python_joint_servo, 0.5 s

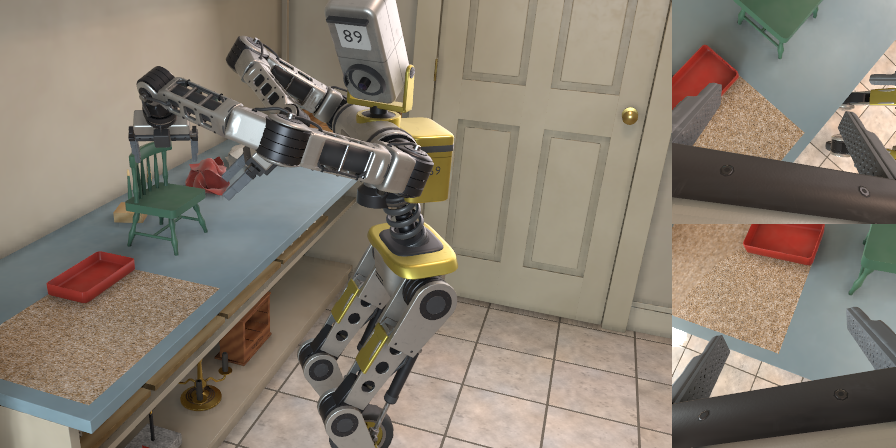R joints 122 11 -101 125 -107 90 -60, 390 -9 242, 70 -8 -71, -10 -99 0, 110. L joints 110 16 -93 61 130 -81 130, 524 -8 318, -6 -53 -85, -99 10 0, 110. Torso joints 380. Base. Camera 570 1493 798, -26 -88 -40, -96 27 3
right.servo_j([2.122, 0.191, -1.769, 2.188, -1.862, 1.577, -1.040])
right.gripper.move(0.110)
left.servo_j([1.918, 0.288, -1.617, 1.060, 2.267, -1.417, 2.271])
left.gripper.move(0.110)
torso.move(0.380)
base.move(0.000, 0.000, 0.000)

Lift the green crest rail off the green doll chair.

right.servo_j([2.122, 0.188, -1.769, 2.186, -1.861, 1.578, -1.039])
left.servo_j([1.918, 0.291, -1.617, 1.064, 2.266, -1.414, 2.272])
base.move(0.064, -0.008, -0.254)
